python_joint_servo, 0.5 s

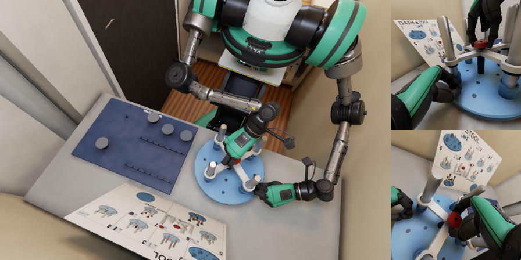R joints 64 2 -73 96 22 -115 98, 443 84 135, -1 3 -100, 89 -45 -2, 37, tips 13 21 124, 23 73 125, 6 73 125, -10 43 55, -22 42 51. L joints 15 41 -12 88 98 -64 -40, 472 202 38, -13 -54 -83, -74 61 -29, 0, tips 16 -44 123, 23 -51 125, 6 -48 123, -10 -43 56, -22 -42 51. Torso joints 278. Base. Camera 715 37 804, -42 -17 -89, -43 90 2
right.servo_j([1.112, 0.033, -1.277, 1.673, 0.376, -2.002, 1.717])
right.gripper.move(0.037)
right.move_thumb(0.013, 0.021, 0.124)
right.move_index(0.023, 0.073, 0.125)
right.move_middle(0.006, 0.073, 0.125)
right.move_ring(-0.010, 0.043, 0.055)
right.move_little(-0.022, 0.042, 0.051)
left.servo_j([0.263, 0.712, -0.211, 1.537, 1.718, -1.110, -0.698])
left.gripper.move(0.000)
left.move_thumb(0.016, -0.044, 0.123)
left.move_index(0.023, -0.051, 0.125)
left.move_middle(0.006, -0.048, 0.123)
left.move_ring(-0.010, -0.043, 0.056)
left.move_little(-0.022, -0.042, 0.051)
torso.move(0.278)
base.move(0.000, 0.000, 0.000)

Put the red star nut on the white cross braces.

right.servo_j([1.564, -0.189, -1.666, 1.184, 1.236, -2.018, 2.637])
right.gripper.move(0.022)
right.move_thumb(0.018, 0.034, 0.121)
right.move_index(0.022, 0.067, 0.124)
right.move_middle(0.007, 0.068, 0.124)
left.servo_j([0.266, 0.707, -0.218, 1.524, 1.715, -1.113, -0.701])
left.move_thumb(0.018, -0.060, 0.116)
left.move_index(0.021, -0.042, 0.121)
left.move_middle(0.005, -0.042, 0.121)
left.move_ring(-0.010, -0.042, 0.056)
left.move_little(-0.021, -0.041, 0.051)
torso.move(0.277)
